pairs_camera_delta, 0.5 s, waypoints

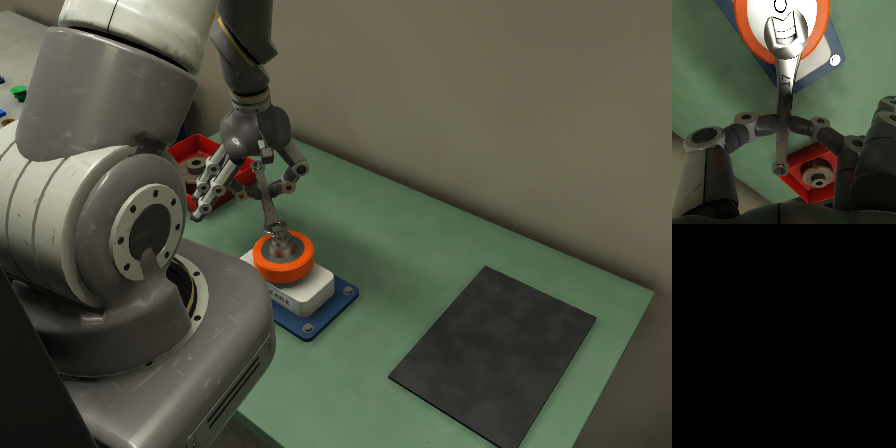R -123 -50 1014, 4 77 64, -97 19 -17, 10, tips 0 -18 158, 30 118 163, 0 15 160, -30 113 166. Base. Camera 727, -2 -77 -63

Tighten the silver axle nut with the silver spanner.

position x=+6 y=+7 z=-8 rotation rx=-0.1 ry=+0.0 rz=+0.0 grip=-10 thumb thumb_x=+0 thumb_y=+3 thumb_z=-1 index index_x=+0 index_y=+0 index_z=+0 middle middle_x=+0 middle_y=-3 middle_z=-2 ring ring_x=+0 ring_y=+1 ring_z=-1 | base forward=+0 left=+0 turn_left=+0.0
